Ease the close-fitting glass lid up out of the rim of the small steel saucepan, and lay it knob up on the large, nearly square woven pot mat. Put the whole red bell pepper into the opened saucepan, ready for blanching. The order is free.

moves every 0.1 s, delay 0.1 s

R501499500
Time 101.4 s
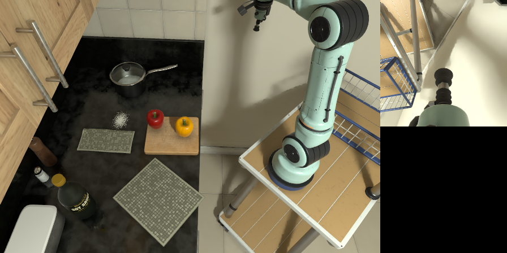C554 R565655484500600500433500574040e586590394

R498500500
R493503500500500501500
R484507501501500502500
R473510502502500502500
R463514503502500502500
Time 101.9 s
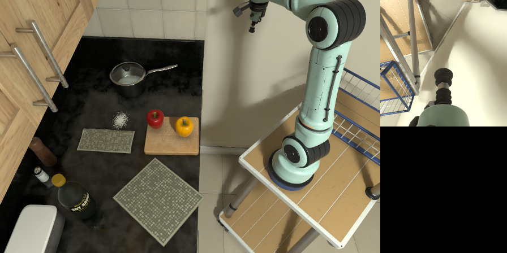C554 R559657484498600501433498574040e585591394

R456517504503500503500
R453518503503500504500
R452519503503500504500
R452519504503500504500
R452518504503500504500
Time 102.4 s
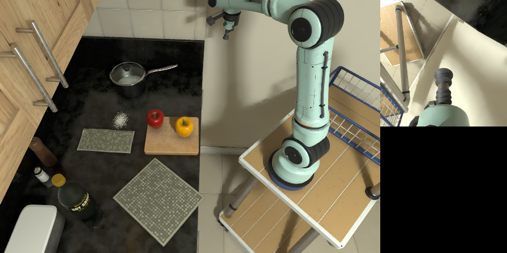C554 R533667486493600506433491574040e576594400

R452518503503500504500
R453518503503500504500
R453519503503500504500
R452518504503500504500
R452518504503500504500
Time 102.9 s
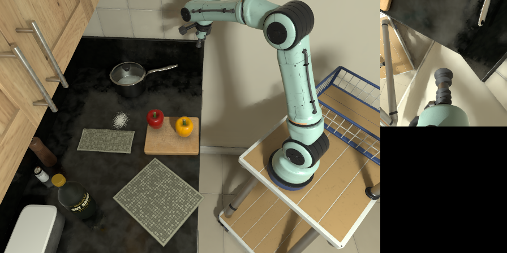C554 R505678488486598511434483573040e563600407

R452518503503500504500
R453518503503500504500
R453518503503500504500
R452519504503500504500
R453518504503500504500
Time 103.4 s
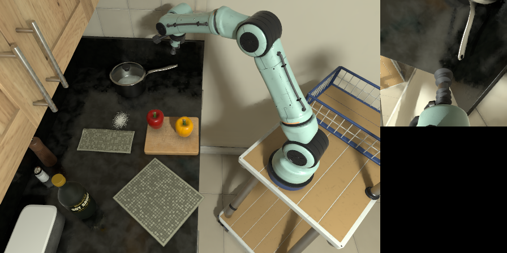C554 R477689490480597516436475572040e547611414

R453518504503500504500
R453518503503500504500
R453520503502500504500
R454520504
R457520503
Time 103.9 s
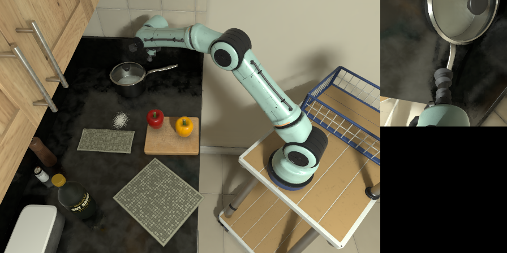C554 R447702493474595520438468571040e527633420

R464518502
R474514503
R484509502
R492504500
hold
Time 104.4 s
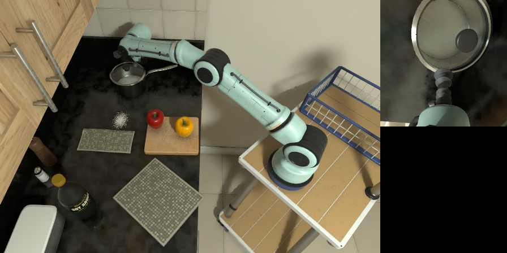C554 R434709494474594520438468571040e518649422

hold
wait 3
R502498500
R503497500
hold
hold
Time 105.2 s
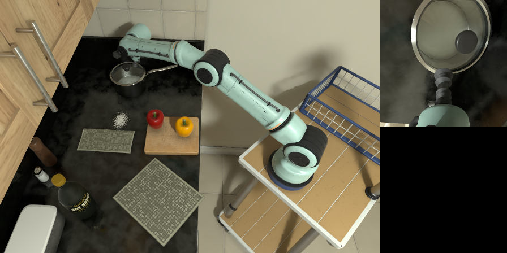C554 R434709494474594520438468571040e518650422

hold
R500503500500500500460
R498509501
R494517502
R492523502
R493524503
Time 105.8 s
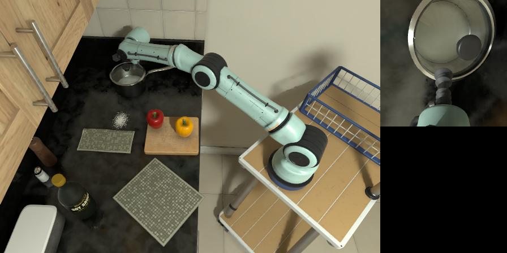C554 R431716494474594520438468571000e515657424

R495520504
R498514503
R499508502
R499506502
R500505501
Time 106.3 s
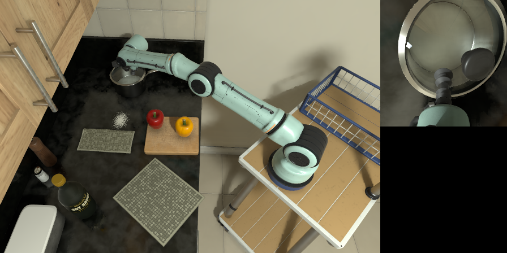C554 R429724496474594520438468571000e513665425

R501502500
R501500500
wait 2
R501497500
R501495500
R501492500
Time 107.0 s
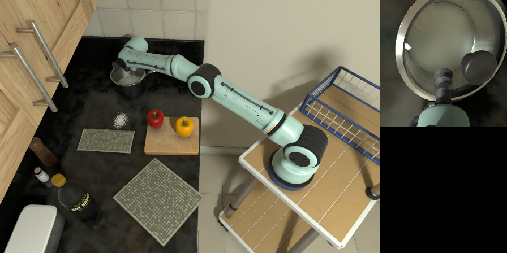C554 R429725496474594520438468571000e513668425

R501490500
R501490500
R502490500
R502489500501500501500
R501488500
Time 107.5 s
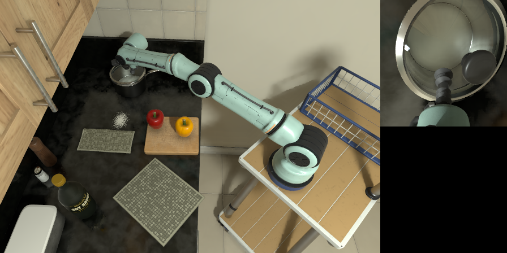C554 R429721496474594520438468571000e513665425

R501487500
R501488500
R501492500
hold
hold
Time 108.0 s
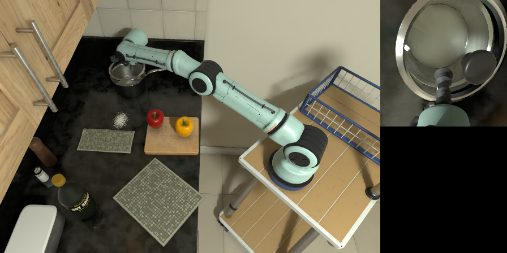C554 R429716496473594520438467571000e513663425

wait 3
R500498501
hold
hold
R500498500
hold
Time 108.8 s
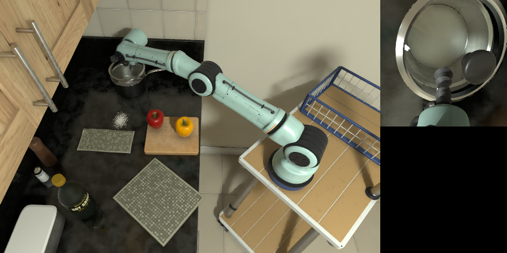C554 R429716496473594520438467571000e513665425

R501497499
R502495496
R503493491
R506489483
R509484475
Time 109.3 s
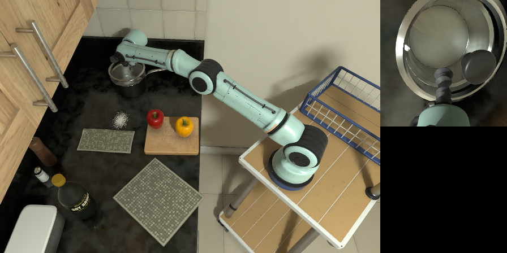C554 R429716494473594520438467571000e514660423

R512481465
R514482456
R516484452
R516488450
R516492449
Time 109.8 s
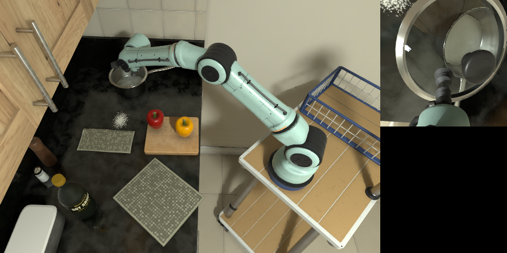C554 R437707471473594520438467571000e522629405

R516495449
R516497449
R516498448
R516498448
R516498449
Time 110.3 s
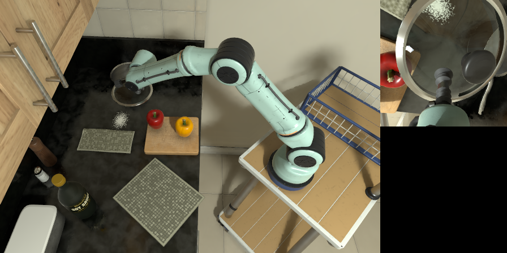C554 R444706445473594520438467571000e528616389

R515498449
R515499449
R516499449
R516498449
R516498449
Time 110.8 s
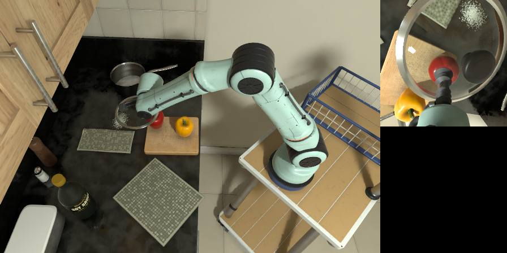C554 R453706416473594520438467571000e537607371

R516499449
R516498449
R516498449
R516499449
R516500449
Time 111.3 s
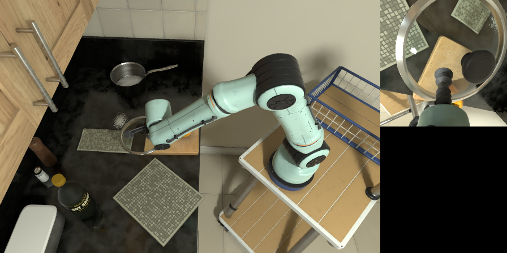C554 R462706387473594520438467571000e547602355

R516501450
R515505451
R514514453
R513525458
R510535466
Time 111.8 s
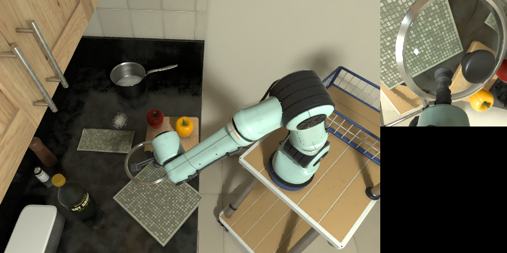C554 R471711356473594520438467571000e554603337

R509543474
R507545480
R506543484
R504537489
R503529493
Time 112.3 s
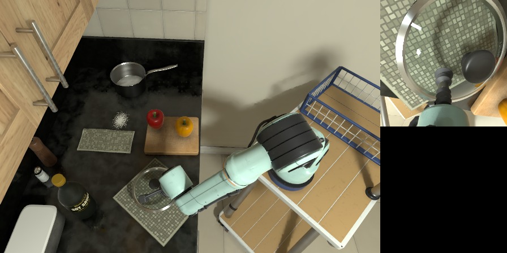C554 R475735343474594520438467571000e545616320

R502521497
R501513500
R501508501
R501505500
hold
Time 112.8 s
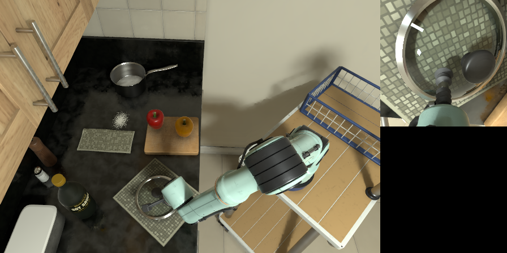C554 R475745342473594520438467571000e542622316

hold
R500500501
hold
R500501501500500499530
hold
hold
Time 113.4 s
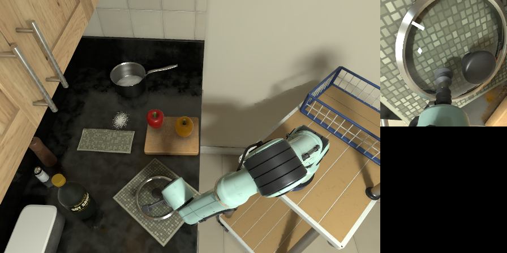C554 R476745342473594521438467571000e542623316

hold
hold
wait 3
R501498501
R502494500
R504488498
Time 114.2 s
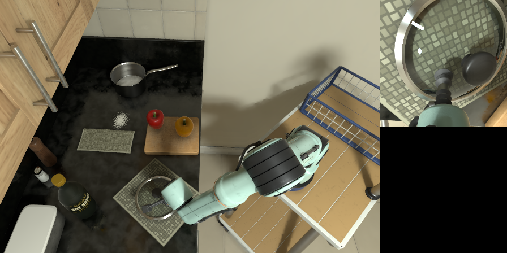C554 R475745342474594521438467571040e542622316

R507479496
R510469495
R511460496
R511455501
R509459515500500501500
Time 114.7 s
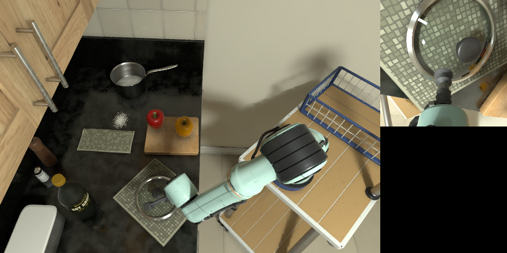C554 R479732340474594520438467571040e551612320

R505466531
R500478542
R497487548501500501500
R496492550
R495494550501500502500
